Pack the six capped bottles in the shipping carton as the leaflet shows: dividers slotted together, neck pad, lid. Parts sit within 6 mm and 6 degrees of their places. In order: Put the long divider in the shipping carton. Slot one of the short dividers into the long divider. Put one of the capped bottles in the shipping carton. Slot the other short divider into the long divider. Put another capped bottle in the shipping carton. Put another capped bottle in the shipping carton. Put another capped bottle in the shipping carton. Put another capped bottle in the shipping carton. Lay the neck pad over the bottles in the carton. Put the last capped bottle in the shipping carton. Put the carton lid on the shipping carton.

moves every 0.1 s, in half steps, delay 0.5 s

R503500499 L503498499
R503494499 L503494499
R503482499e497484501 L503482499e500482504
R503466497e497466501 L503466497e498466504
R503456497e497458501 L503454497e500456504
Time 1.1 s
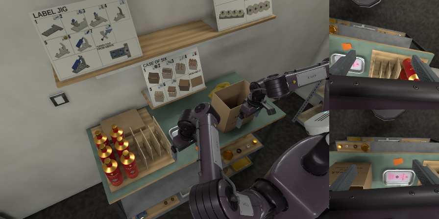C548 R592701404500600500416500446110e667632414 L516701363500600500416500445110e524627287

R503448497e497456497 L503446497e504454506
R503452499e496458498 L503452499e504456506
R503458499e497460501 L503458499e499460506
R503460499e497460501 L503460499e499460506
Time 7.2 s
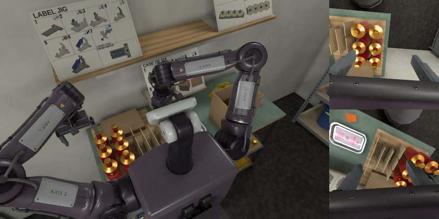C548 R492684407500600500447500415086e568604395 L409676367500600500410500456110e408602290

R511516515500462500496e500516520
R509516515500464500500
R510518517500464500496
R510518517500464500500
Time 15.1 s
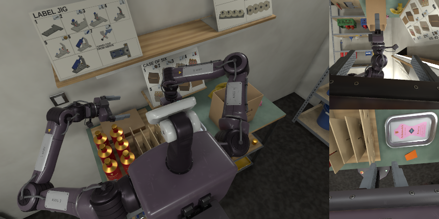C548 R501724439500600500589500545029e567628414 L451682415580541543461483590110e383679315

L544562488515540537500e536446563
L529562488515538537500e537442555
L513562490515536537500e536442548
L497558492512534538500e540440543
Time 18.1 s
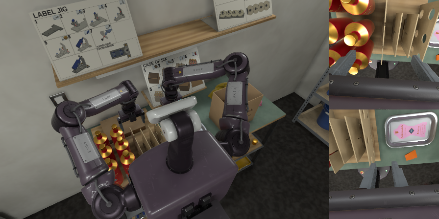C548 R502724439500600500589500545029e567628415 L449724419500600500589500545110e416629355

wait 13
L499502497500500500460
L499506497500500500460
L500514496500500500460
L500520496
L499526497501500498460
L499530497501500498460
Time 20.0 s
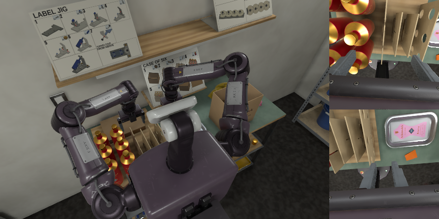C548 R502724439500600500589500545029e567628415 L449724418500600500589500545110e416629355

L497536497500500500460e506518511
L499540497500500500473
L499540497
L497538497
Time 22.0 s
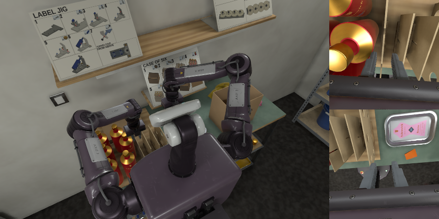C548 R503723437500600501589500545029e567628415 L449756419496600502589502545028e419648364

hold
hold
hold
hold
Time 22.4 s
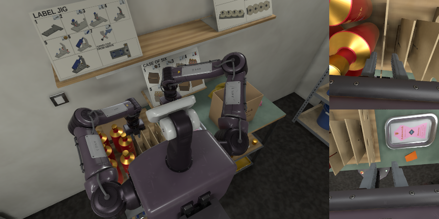C548 R501725441501600499589500545029e566628415 L447758422497600499589503545028e420649364

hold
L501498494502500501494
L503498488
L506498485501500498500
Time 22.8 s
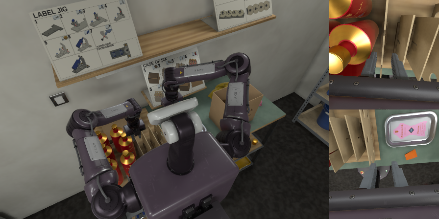C548 R502724439500600500589500545029e567628414 L448757420497600501589502545028e419648363

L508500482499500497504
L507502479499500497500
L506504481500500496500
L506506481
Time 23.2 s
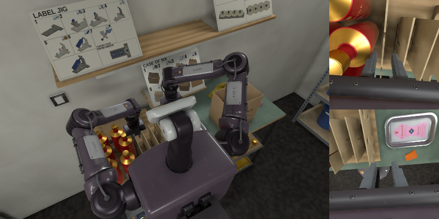C548 R501724440500600500589500545029e567628414 L448757421497600501589502545028e418648363

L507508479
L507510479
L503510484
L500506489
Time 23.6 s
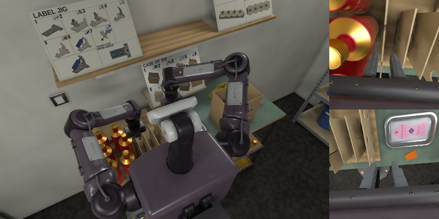C548 R502724439500600500589500545029e567628414 L450758417499600501589500545022e416648362

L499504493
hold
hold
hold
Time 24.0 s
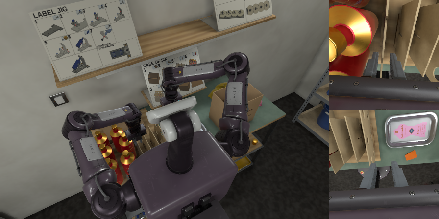C548 R502724439500600500589500545029e567628414 L451760413500600501589500545022e414649361

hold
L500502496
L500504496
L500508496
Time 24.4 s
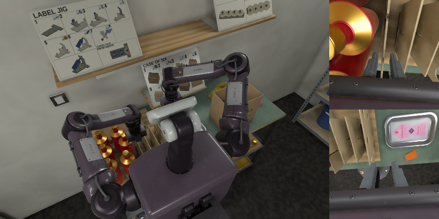C548 R502724439500600500589500545029e567628414 L451761413500600501589500545022e414650361

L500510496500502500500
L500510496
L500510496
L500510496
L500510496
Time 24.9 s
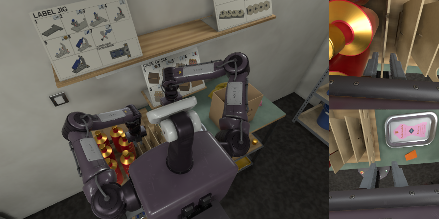C548 R502724439500600500589500545029e567628414 L451761412500600501589500545022e414650361

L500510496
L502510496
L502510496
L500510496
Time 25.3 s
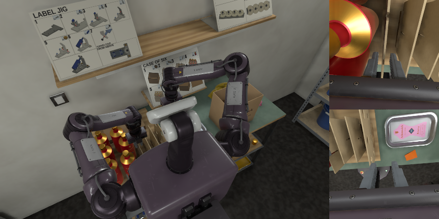C548 R502724439500600500589500545029e567628414 L451764412500600500590500544022e415652362

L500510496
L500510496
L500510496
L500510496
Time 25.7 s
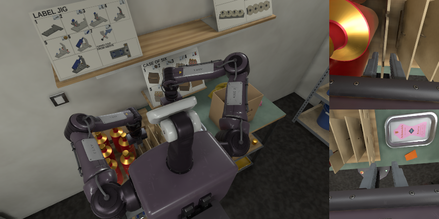C548 R502724439500600500589500545029e567628414 L452767412500600500590500544022e415653362

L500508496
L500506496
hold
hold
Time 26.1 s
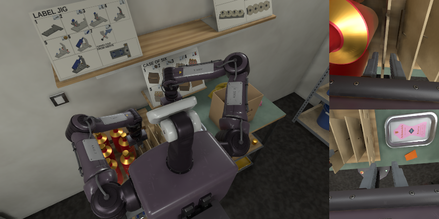C548 R502724439500600500589500545029e567628414 L452769412500600500590500545022e415655363

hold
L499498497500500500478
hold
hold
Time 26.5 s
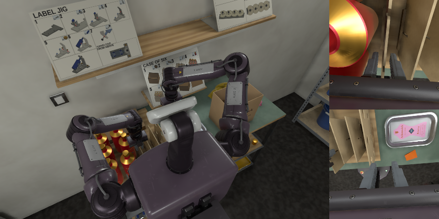C548 R502724439500600500589500545029e567628414 L452771411500600500590500544022e415656363

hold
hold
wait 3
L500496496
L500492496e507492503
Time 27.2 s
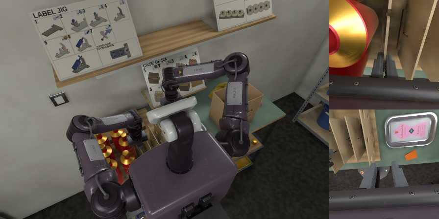C548 R502724439500600500589500545029e567628414 L452771411500600500590500544004e416656363

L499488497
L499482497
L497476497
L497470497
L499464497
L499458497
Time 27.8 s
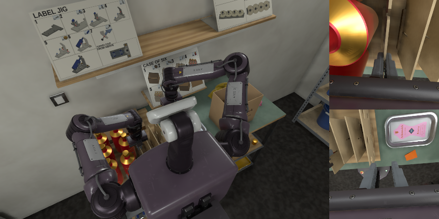C548 R502724439500600500589500545029e567628414 L452770411500600500590500544003e416655363

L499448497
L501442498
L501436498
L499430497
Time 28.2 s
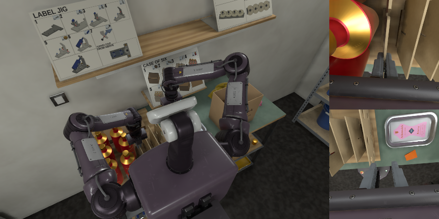C548 R502724439500600500589500545029e567628414 L451765411500600500590500544003e415652362

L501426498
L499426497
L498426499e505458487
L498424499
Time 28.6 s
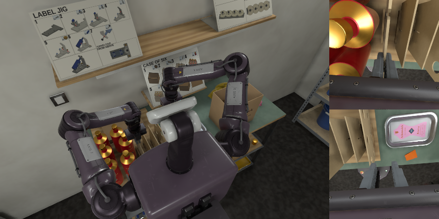C548 R502724439500600500589500545029e567628414 L452753412500600500590500544003e413646360

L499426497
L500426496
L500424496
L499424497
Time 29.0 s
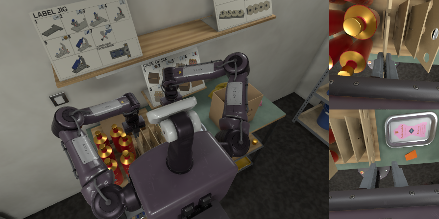C548 R502724439500600500589500545029e567628414 L452737412500600500590500545003e412637356

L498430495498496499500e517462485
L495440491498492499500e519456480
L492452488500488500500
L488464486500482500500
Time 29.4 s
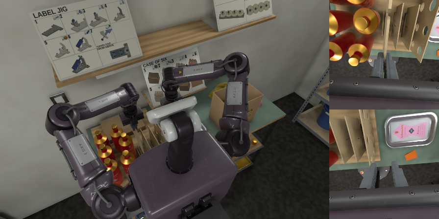C548 R502724439500600500589500545029e567628415 L451720412500600500590500544003e413628352

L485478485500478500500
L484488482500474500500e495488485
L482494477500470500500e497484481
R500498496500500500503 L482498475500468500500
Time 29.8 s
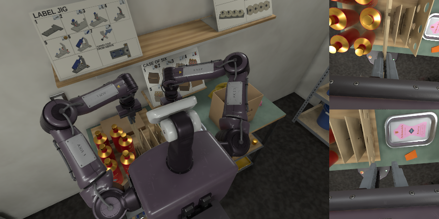C548 R502724439500600500589500545029e567628415 L451706411500600500588500548003e415619347

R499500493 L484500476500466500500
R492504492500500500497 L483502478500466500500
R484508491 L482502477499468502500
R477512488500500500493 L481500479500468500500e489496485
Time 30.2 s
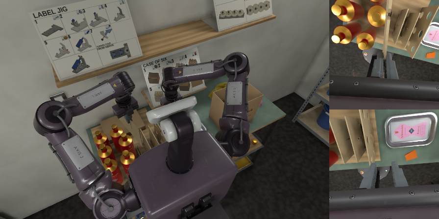C548 R501724439500600500589500545029e567628415 L447701408500600500575500566003e413615341

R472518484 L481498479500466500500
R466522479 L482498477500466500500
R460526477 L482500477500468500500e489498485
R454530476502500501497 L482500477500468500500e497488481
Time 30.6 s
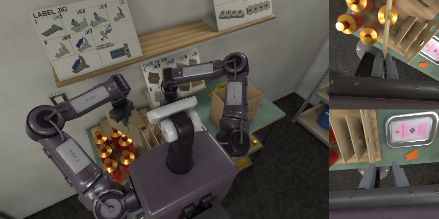C548 R500725438500600500589500545032e565628415 L444702403500600500556500583003e408616338

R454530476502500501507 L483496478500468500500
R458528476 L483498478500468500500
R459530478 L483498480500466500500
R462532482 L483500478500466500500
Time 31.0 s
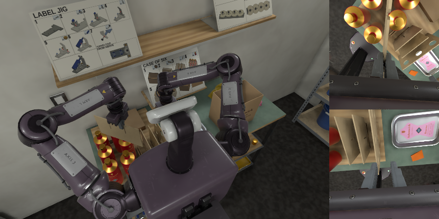C548 R492730434501600500589500545025e558631417 L439702399500600500532500595003e405615333

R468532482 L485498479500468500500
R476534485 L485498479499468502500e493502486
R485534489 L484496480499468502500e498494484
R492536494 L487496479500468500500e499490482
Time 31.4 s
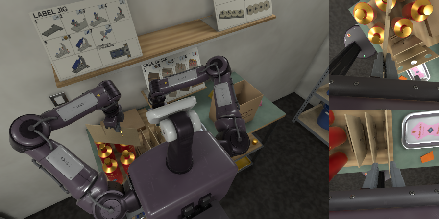C548 R482738430500600500589500545022e548635419 L435702394500600500507500600003e402615328

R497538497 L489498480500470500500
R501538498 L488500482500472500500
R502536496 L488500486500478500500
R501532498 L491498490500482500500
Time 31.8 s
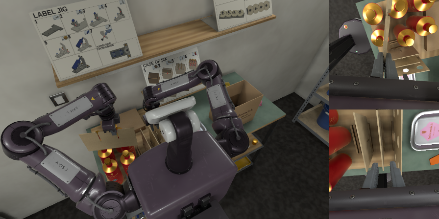C548 R477745427501600500589499545022e543639419 L432702390500600500485500599003e400616325

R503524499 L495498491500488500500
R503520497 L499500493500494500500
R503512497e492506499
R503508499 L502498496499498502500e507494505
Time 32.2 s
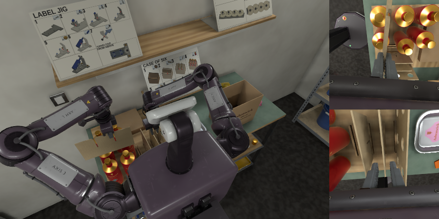C548 R476754426500600500589500545022e539645420 L428701386500600500461500592003e397616319

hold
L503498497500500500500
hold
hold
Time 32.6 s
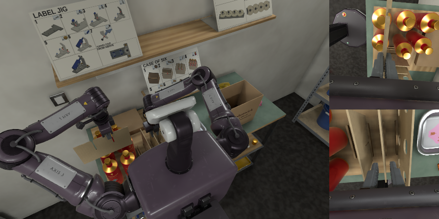C548 R475759426500600500589500545022e538647420 L427702385500600500456500590003e396617318

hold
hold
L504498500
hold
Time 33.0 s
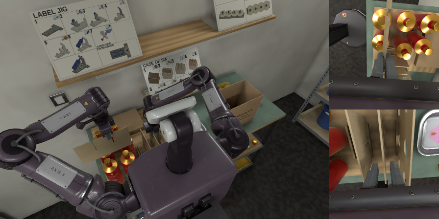C548 R475760427500600500589500545022e537647420 L427702385500600500455500589003e397616318

hold
hold
hold
hold
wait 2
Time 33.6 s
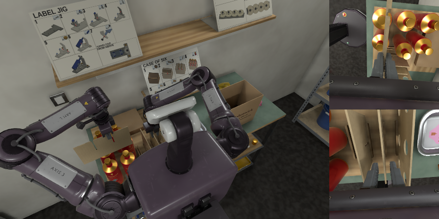C548 R475759427500600500589500545022e537647420 L427701385500600500455500589003e397616318

hold
R502502496
R502506496
R501510498
R501514498
R501520498
R501524498
R503524499
R503524499
R501520498
